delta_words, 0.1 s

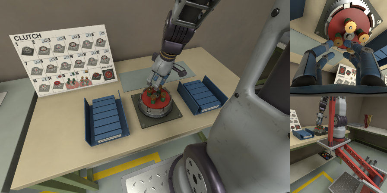R 51 390 418, -18 98 12, -58 0 -82, 24, tips 18 -20 147, 18 20 147, -18 20 147, -18 -20 147. Base. Head -19 49. Camera 1374, 0 76 65, 100 0 0

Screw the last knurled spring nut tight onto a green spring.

R left 2 down 2 near 3 ccw 15 close 19t500504500i500496500m500496500r500504500
